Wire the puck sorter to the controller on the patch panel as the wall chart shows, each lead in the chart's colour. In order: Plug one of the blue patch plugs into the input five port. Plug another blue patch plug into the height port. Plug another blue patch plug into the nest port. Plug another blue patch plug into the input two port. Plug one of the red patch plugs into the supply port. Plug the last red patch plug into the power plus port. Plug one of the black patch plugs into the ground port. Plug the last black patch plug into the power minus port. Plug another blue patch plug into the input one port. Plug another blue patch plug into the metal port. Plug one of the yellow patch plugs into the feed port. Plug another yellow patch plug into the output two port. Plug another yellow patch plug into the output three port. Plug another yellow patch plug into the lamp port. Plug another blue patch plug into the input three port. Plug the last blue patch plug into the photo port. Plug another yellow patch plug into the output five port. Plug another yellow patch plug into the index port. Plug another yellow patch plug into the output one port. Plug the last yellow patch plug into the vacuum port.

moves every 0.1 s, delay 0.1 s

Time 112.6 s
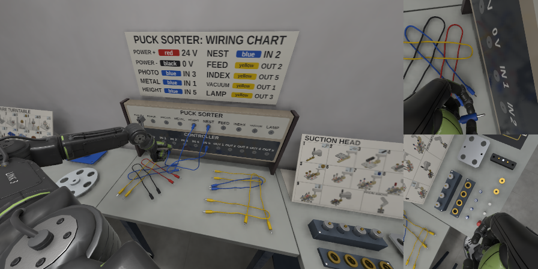C535 R608569252427549548557582504014t517527606i517567608m507543574r490540566l479540559e614555158 L462619386578548539556418489001t517466607i519445609m506454562r490457555l478458551e392559308 E536535

L502500506i502509495
hold
hold
hold
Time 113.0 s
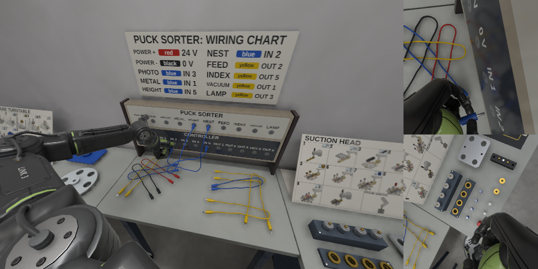C535 R608569252427549548557582504014t517527606i517567608m507543574r490540566l479540559e614555158 L463620389578549540557418490001t517466607i519445609m506455563r490457555l478458551e393559310 E536535

hold
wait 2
L501498503
L501498506
L501498508
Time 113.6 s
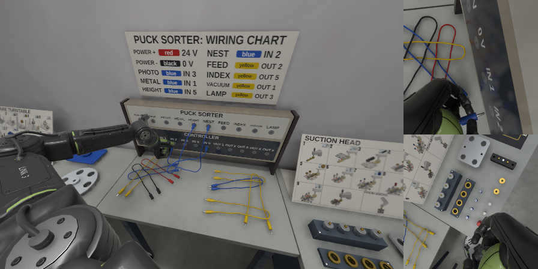C535 R608569252427549548557582504014t517527606i517567608m507543574r490540566l479540559e614555159 L463619390578549540557418490001t517466607i519445609m506455563r490457555l478458551e393559311 E536535

L501499507
L501499506
L500498506
L500497505498499500500
